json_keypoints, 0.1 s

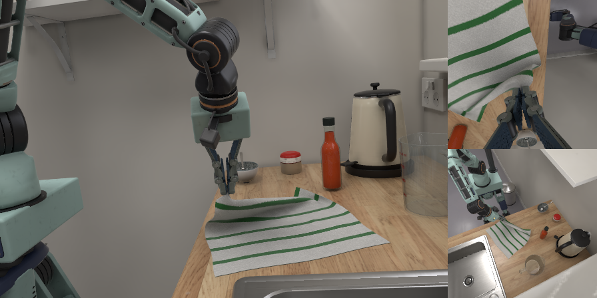R 470 38 1014, -7 43 -90, -99 -16 0, 2. Camera 571 -672 1225, -14 97 -20, 99 12 -11
{"arm": {"points": [478.8, -13.7, 1121.9, 481.1, 39.7, 1013.9, 459.2, 36.1, 1013.9]}}

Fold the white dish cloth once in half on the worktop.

{"arm": {"points": [487.9, -61.6, 1097.1, 485.2, 0.5, 993.8, 462.4, -4.7, 993.9]}}
